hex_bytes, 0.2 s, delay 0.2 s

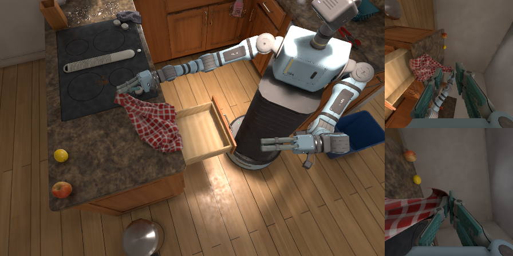R -319 772 567, -90 0 -43, -10 -98 20, 2. L 269 718 278, -97 24 5, -25 -96 -13, 30. Camera 1970, 0 90 44, 100 0 0

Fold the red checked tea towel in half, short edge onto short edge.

7CD70F7F88808097D6FFD800800800800800800BFD
